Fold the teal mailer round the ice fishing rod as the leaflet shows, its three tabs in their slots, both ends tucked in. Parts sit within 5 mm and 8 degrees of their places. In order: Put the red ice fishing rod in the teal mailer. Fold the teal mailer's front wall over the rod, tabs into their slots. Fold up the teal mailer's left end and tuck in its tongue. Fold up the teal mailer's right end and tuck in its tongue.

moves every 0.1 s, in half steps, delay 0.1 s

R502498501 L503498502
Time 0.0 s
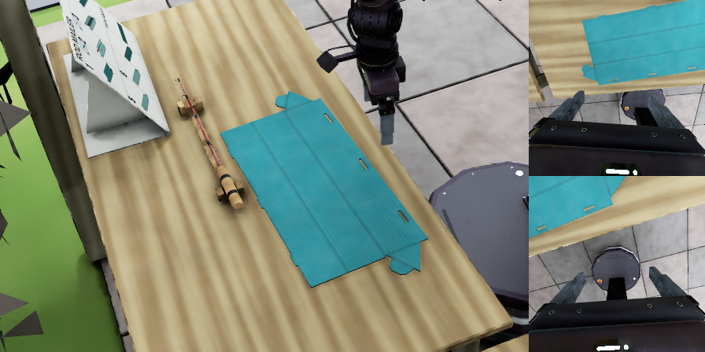C544 R534770629500600500485500599110e600744685 L524751529500600500486500599110e591669505

B502503501
B507509505
R502500501 L500500500 B513518509
B519527514
B525536518
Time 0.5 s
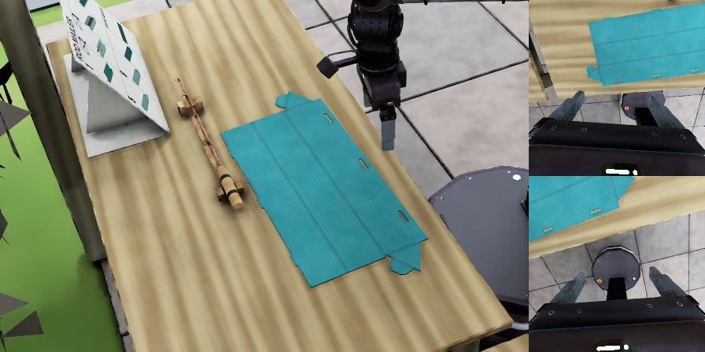C544 R531770623500600500484500599110e596744680 L523751522500600500484500599110e591669500

B530542521
B534547523
R503498500 B536551526
B536553527
B537554527
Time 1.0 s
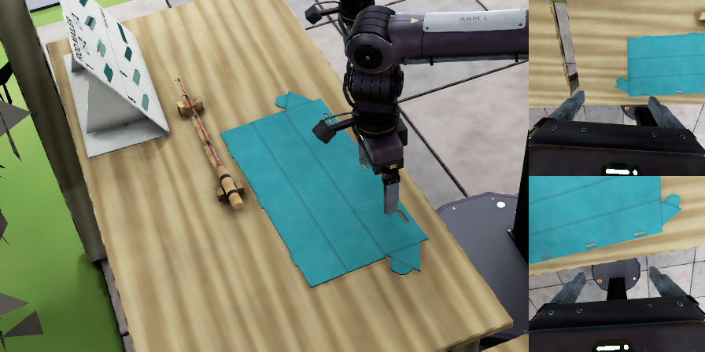C544 R519770585500600500475500597110e580744652 L519751484500600500475500597110e589669472

B536552526
B534549525
B531545523
B528539519
B523531515
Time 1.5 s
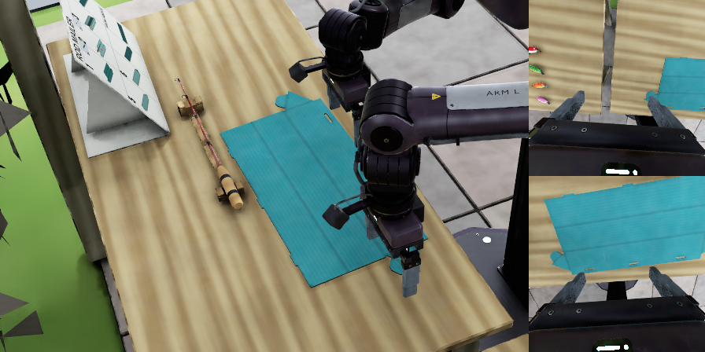C544 R510770545500600500466500594110e564744617 L520752445500600501466499594110e591669438

B517524512
B510515508
B504506503
hold
hold
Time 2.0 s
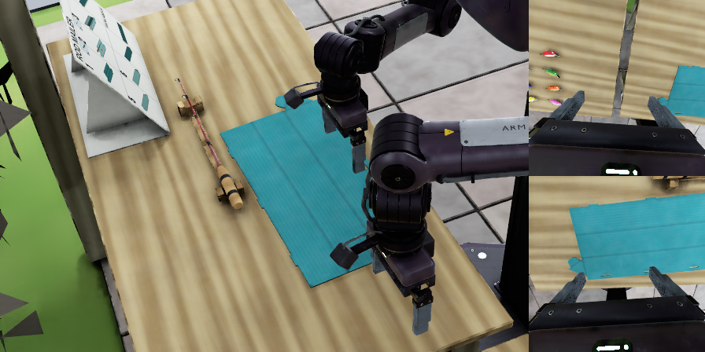C544 R508770532500600500463500593110e559744602 L521751432500600501463499593110e593669424

hold
hold
hold
hold
hold
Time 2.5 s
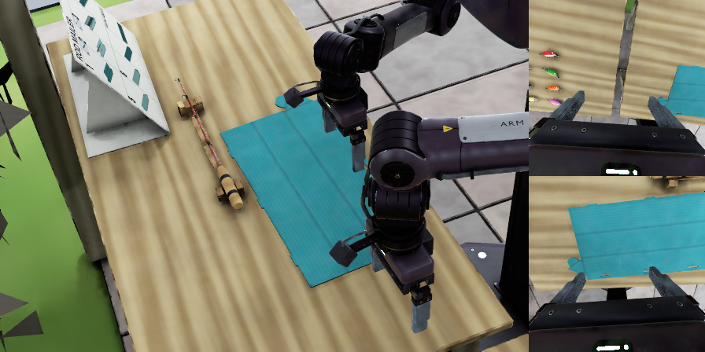C544 R508770532500600500463500593110e559744602 L521752432500600500463500593110e592669425

hold
hold
E498500
E482500
E453499
